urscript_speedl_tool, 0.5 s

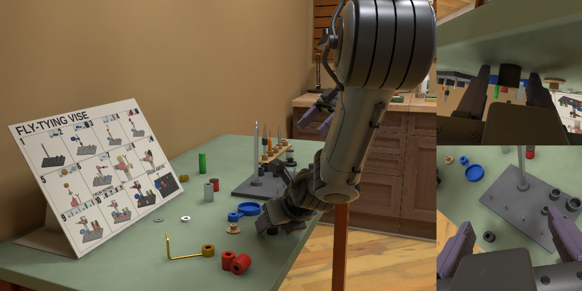R 259 250 1187, -72 64 -27, -35 0 94, 94. L 108 404 882, -28 64 72, -93 0 -37, 48. Base. Camera 424, -1 24 97, 100 3 0

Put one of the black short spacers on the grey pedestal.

speedl(in_tool([0.000, 0.000, 0.000, 0.00, 0.00, 0.00]), a=5) # right
rq_move(0) # right
speedl(in_tool([0.001, 0.000, 0.000, 0.00, 0.00, 0.00]), a=5) # left
rq_move(253) # left
set_base([0.000, 0.000, 0.000])
